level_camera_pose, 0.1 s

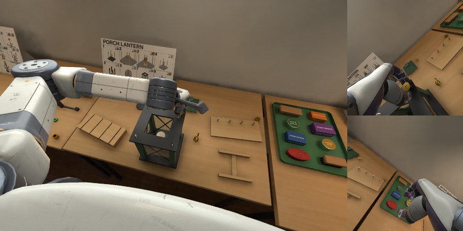R 482 348 187, 0 100 0, 26 0 97, 22, tips 15 21 124, 15 73 125, 6 43 74, -10 40 66, -21 40 59. L 26 470 346, 1 100 0, -39 0 -92, 22, tips 15 -27 124, 23 -64 125, 6 -64 125, -10 -40 66, -21 -39 60. Base. Head 14 55. Camera 1454, 0 82 57, 100 0 0
R620587297500600500526500597022t500500500i500500500m500500500r500500500l500500500 L507618336501600500461500408022t500500500i500500500m500500500r500500500l500500500 B500500500 E500500

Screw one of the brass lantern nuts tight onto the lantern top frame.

Rm500501500r500500499 L506618337500600500427500431017t501494499i500502499m500502500l500500499
